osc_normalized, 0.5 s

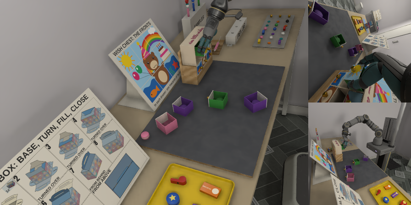R 585 25 168, 38 -5 -93, 12 99 0, 48, tips 14 7 105, 17 67 105, 4 67 106. Base. Camera 311 948 677, 41 -68 -61, -91 -38 -19

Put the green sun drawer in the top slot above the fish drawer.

[0.062, -0.002, 0.000, 0.000, 0.000, 0.000, 0.18, 0.000, 0.000, 0.000, 0.000, 0.000, 0.000, 0.000, 0.000, 0.000, 0.000, 0.000, 0.000]
